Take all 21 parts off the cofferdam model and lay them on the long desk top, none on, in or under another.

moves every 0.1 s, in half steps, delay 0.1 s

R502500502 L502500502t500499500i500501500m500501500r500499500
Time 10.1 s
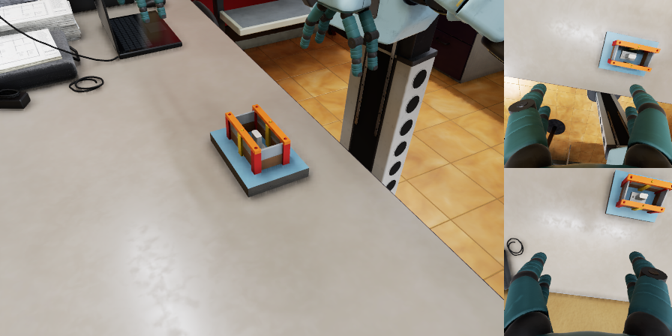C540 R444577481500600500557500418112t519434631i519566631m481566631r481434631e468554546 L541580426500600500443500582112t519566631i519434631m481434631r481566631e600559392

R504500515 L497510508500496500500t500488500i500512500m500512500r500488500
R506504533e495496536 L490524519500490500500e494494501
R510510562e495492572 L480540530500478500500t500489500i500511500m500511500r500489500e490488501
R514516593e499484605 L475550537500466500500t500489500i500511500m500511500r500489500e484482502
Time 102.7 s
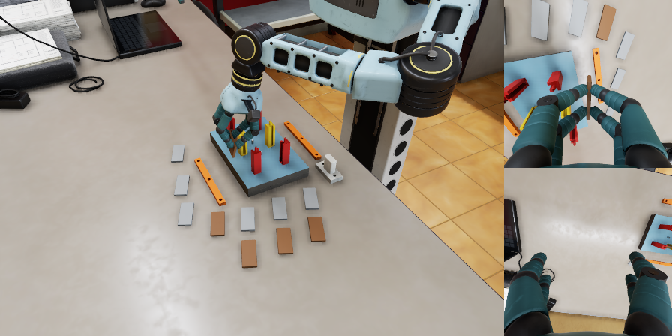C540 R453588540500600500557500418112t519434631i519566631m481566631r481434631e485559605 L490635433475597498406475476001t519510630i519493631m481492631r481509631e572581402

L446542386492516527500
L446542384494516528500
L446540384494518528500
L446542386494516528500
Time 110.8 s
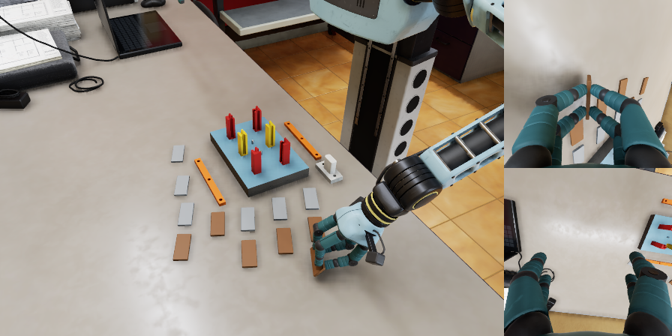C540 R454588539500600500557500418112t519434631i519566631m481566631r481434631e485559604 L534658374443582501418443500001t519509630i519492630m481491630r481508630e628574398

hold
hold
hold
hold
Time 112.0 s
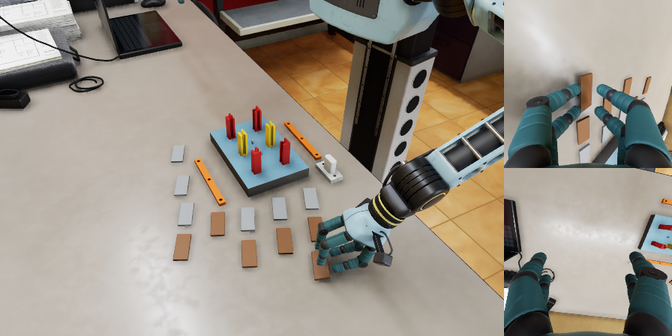C540 R454588539500600500557500418112t519434631i519566631m481566631r481434631e485559604 L538657374443582500418443501025t519521631i519480631m481480631r481520631e630573399

L485416567504488482500i500498500r500502500
L474424595505482474500
L467438617506480470500
L464448624506478469500
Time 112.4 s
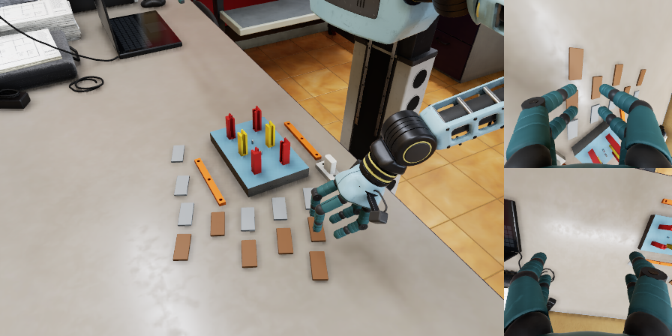C540 R454588539500600500557500418112t519434631i519566631m481566631r481434631e485559604 L536644386453588499412453493030t519523631i519477631m481477631r481523631e633569400

L463454628506478469500e427526474
L465458629506478469500e411528472
L465464631506478469500
L465472633506478469500
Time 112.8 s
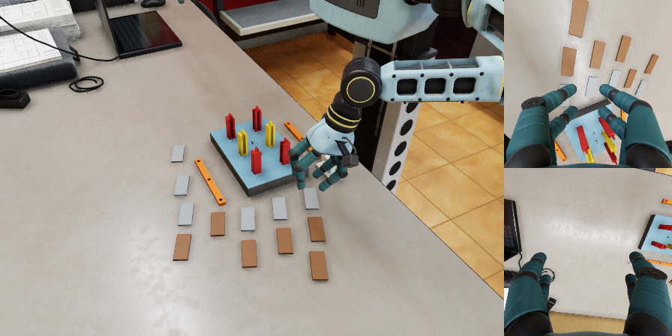C540 R454588539500600500557500418112t519434631i519566631m481566631r481434631e485559604 L530636408470595497407470479031t519523631i519477631m481477631r481523631e623573396

L462484636508478469500
L463494634508478469500
L466504627506480470500
L471506613505484474500
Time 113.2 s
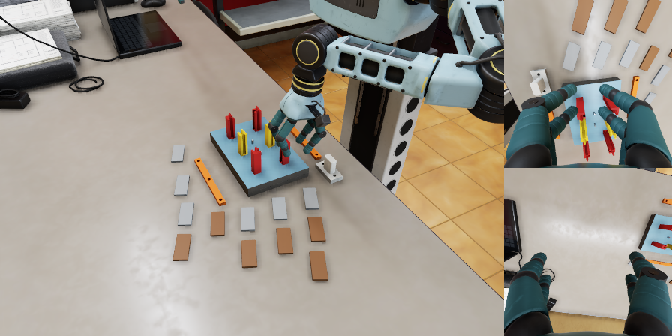C540 R454588539500600500557500418112t519434631i519566631m481566631r481434631e485559604 L523634431489599498407489465030t519523631i519477631m481477631r481523631e599580394

L478508592504488482500
L485506567503494490500e432512526
L493504537e462502515
L500500516500498498500
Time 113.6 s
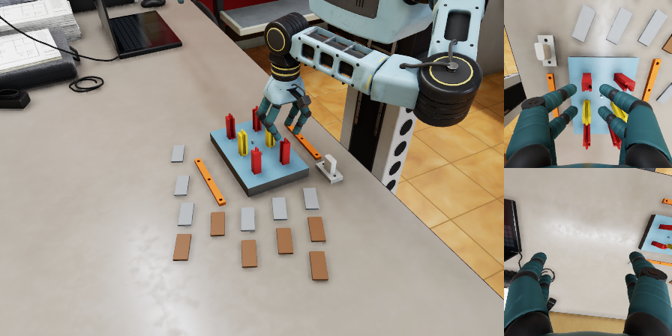C540 R453588540500600500557500418112t519434631i519566631m481566631r481434631e485559604 L519635447500600500409500459030t519523631i519477631m481477631r481523631e580585399

hold
hold
hold
L500526500502502502500t500494500i500505500m500506500r500495500
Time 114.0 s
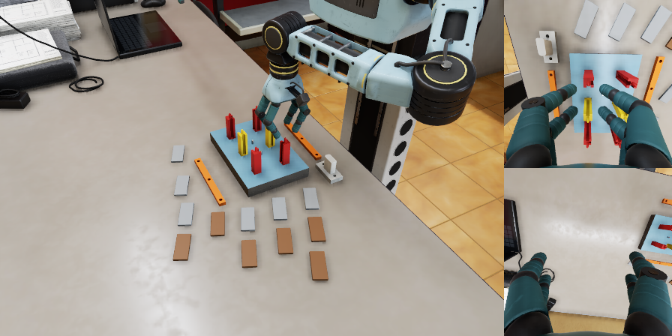C540 R454588540500600500557500418112t519434631i519566631m481566631r481434631e485559604 L519635448500600500409500458030t519523631i519477631m481477631r481523631e578584400

L500550500t500498500i500502500m500502500r500499500
L502554500t500495498i500507498m500507498r500493498
L502540498t500495500i500504500m500505500r500496500
L502520498t500496500
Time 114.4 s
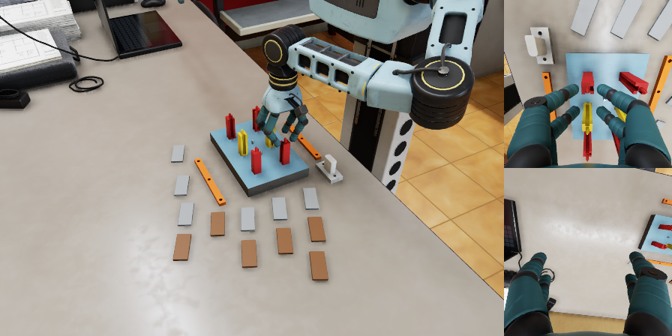C540 R453588540500600500557500418112t519434631i519566631m481566631r481434631e485559604 L519643448500600500409500459022t519519630i519481630m481481630r481520630e579587400

Lt500497501i500503501r500498501
Lt500496501i500503501m500504501r500497501
Lt500497500i500504500r500496500
Lt500499500i500501500m500501500r500498500
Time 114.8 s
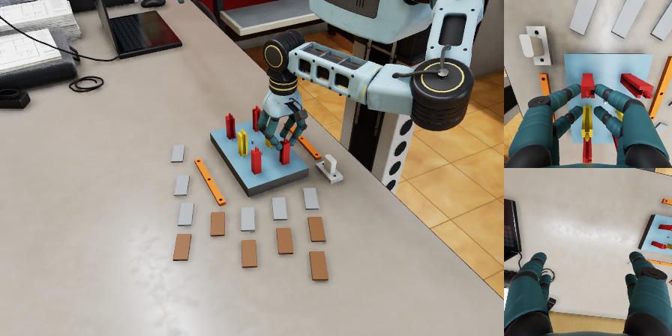C540 R454588540500600500557500418112t519434631i519566631m481566631r481434631e485559604 L519644448500600500409500459015t519515632i519483631m481486631r481516631e580588401

L502498500t500496498i500507497m500505497r500495498
L502484500t500492497i500513495m500511495r500490496
L502466500t500489495i500517493m500514493r500486494
L504438499m500511495r500489495
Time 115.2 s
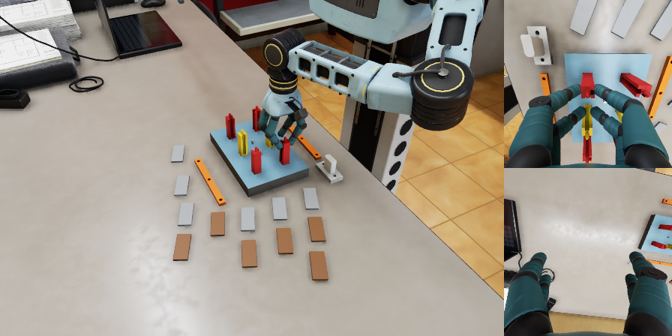C540 R453588539500600500557500418112t519434631i519566631m481566631r481434631e485559604 L519643448500600500409500459013t519514631i519485631m481493628r481509629e579588401

L509422493504500501500t500489496i500517493m500508497r500492497
L528430469513500506500
L552456442525500511500
L573490419534500514500
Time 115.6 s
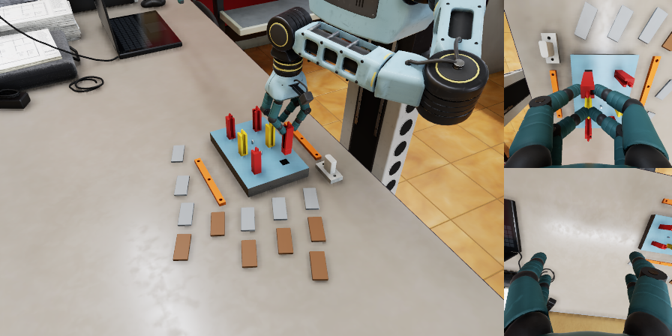C540 R453589540500600500557500418112t519434631i519566631m481566631r481434631e485559604 L521631445497600505409500459012t519513631i519485631m481495628r481507628e582583398

L585514406540500517500
L589530403542500517500t500490496i500516494m500506497r500493497
L589538403542500517500
L585546406542500519500t500491496i500515494m500505497r500495497
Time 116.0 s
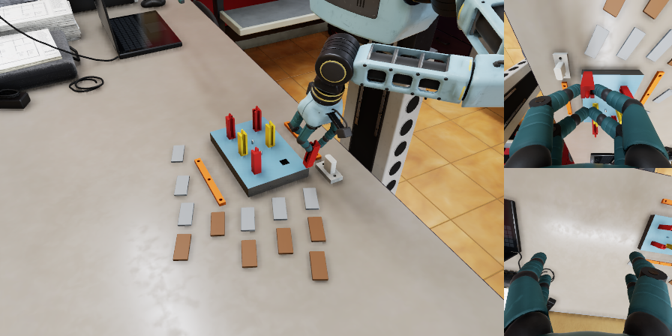C540 R454588539500600500557500418112t519434631i519566631m481566631r481434631e485559604 L535634430487595529409500459012t519513631i519485631m481495628r481507628e612578394

L576554411538500519500t500492497m500505498
L557562433528500514500m500504498r500495498
L536568456517500508500t500491496i500516493m500506497r500494497
L525562465
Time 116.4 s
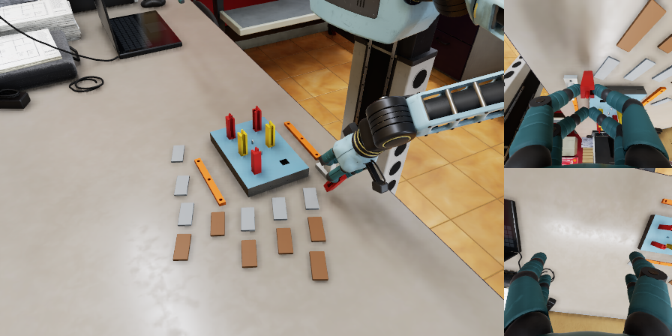C540 R454588539500600500557500418112t519434631i519566631m481566631r481434631e485559604 L547643416478585549409500459012t519513631i519485631m481495628r481507628e630571399

L523554463
L523550461t500490497i500517493m500507497r500492497
L519552464
L513550473
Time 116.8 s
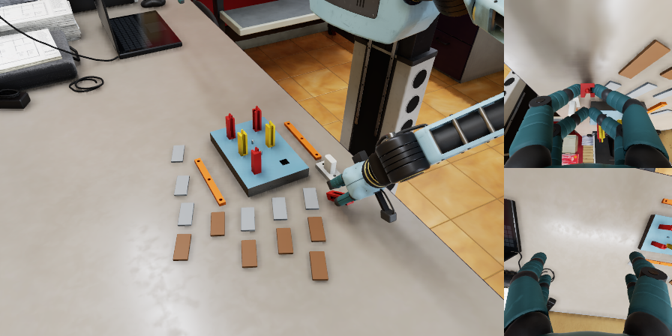C540 R454588539500600500557500418112t519434631i519566631m481566631r481434631e485559604 L551653410477583550409500459012t519513631i519485631m481495628r481507628e630573399

L508542483t500490496
L505526493t500491496i500515494m500505497r500495497
L504512499t500492497i500513495m500503498r500496498
Lt500493498i500512496m500502499r500497499
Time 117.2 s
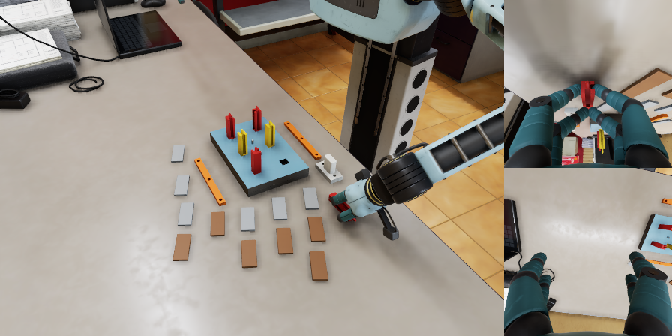C540 R454588539500600500557500418112t519434631i519566631m481566631r481434631e485559604 L552660407478583550409500459012t519513631i519485631m481495628r481507628e628576398

Lt500493497i500513495m500503498r500497498
Lt500492497r500496498
Lm500504499
Li500514494m500504498
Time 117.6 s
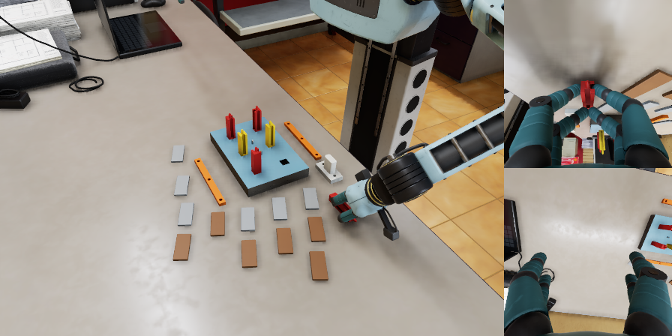C540 R454588539500600500557500418112t519434631i519566631m481566631r481434631e485559604 L552660407478584550409500459012t519513631i519485631m481494628r481507628e628576399

L500498502t500491497i500516494m500506498r500494498
Li500515494
Lm500505498r500495498
L500500502i500514495
Lt500492497i500513495m500503498r500497498
Li500512496m500502499
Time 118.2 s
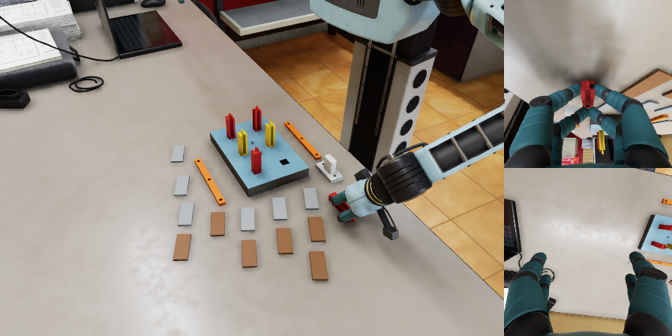C540 R454588539500600500557500418112t519434631i519566631m481566631r481434631e485559604 L552660407478584550409500459012t518513631i519485631m481495628r481507628e628576399

Lt500493498i500511496r500498499
Lt500497499i500506498m500501500r500499500
L502502502t501500500i500501500m500501500r500500501
L502500502t500502500i500498500m500498500r500502500
L502498500t500504500i500496500m500496500r500504500
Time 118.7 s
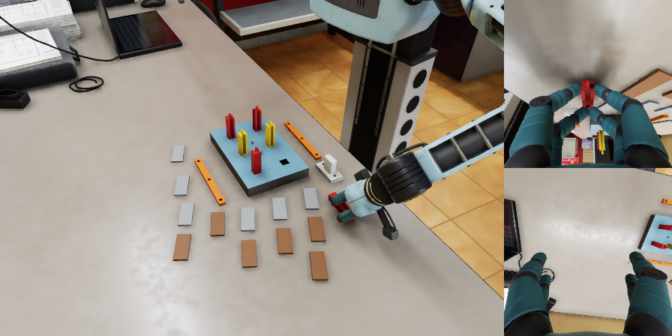C540 R454588539500600500557500418112t519434631i519566631m481566631r481434631e485559604 L552660407478584550409500459013t518514631i519484631m481494628r481508629e628576398

L502488500t500510500i500491500m500488501r500510501
L500470500t500510500i500491500m500487502r500512502
L495446505498500500500t500506500i500496500m500488502r500510502
L486424512492500497500t500501500r500507501
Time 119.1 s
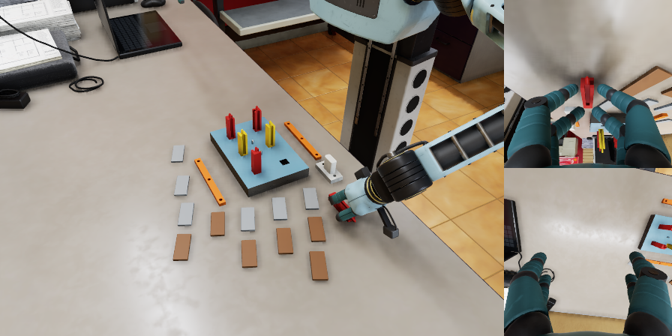C540 R454588539500600500557500418112t519434631i519566631m481566631r481434631e485559604 L552658407478584550409500459029t519522631i519477631m481485629r481516630e629575399

L464414528485500494500m500495501
L438418544477500489500
L416428558473500489500e440520480
L403442566470500486500r500501500e406534476
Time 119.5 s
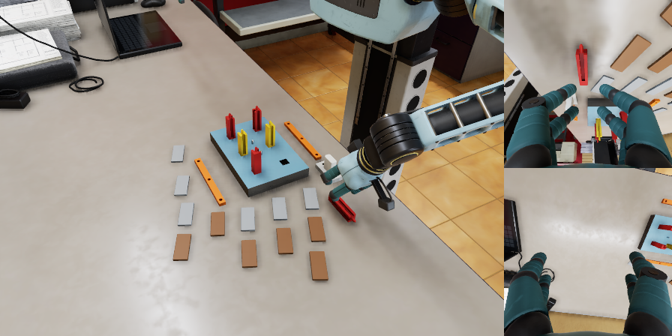C540 R454588539500600500557500418112t519434631i519566631m481566631r481434631e485559604 L547645411480588543409500459031t519523631i519476631m481478631r481522631e629572398

L396452569470500486500e382538477
L394460573468498486500
L394470575467498488500
L393480577467500488500
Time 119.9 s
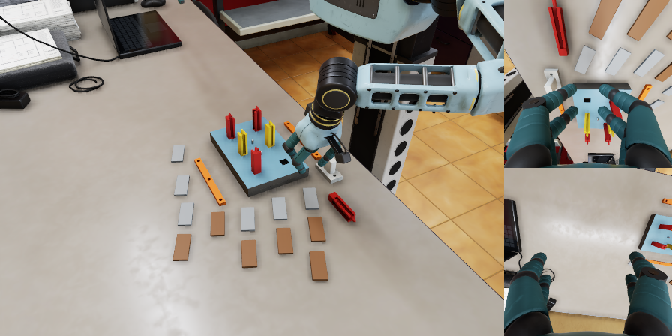C540 R454588539500600500557500418112t519434631i519566631m481566631r481434631e485559604 L529636422489596526409501459031t519523631i519476631m481477631r481523631e610579394

L398492576469500488500
L407502569471500488500
L422508557477500491500
L442508543
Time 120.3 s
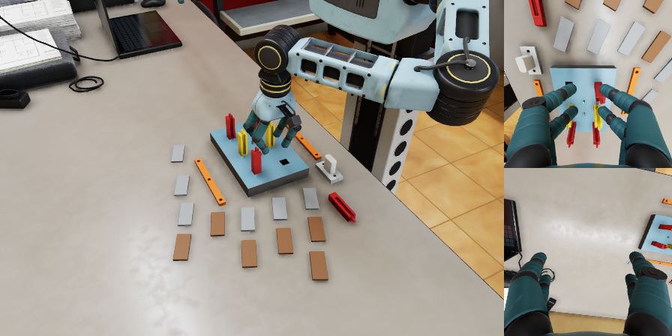C540 R453588539500600500557500418112t519434631i519566631m481566631r481434631e485559604 L510634434497600507409501459031t519523631i519476631m481477631r481523631e581583398

L462506527492500499500
L484504514
hold
L502502500
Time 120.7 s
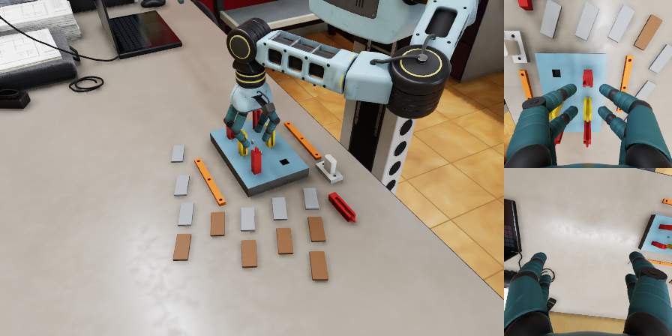C540 R453588540500600500557500418112t519434631i519566631m481566631r481434631e485559604 L502635440500600500409500459031t519523631i519476631m481477631r481523631e569583404

hold
hold
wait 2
L504500499
hold
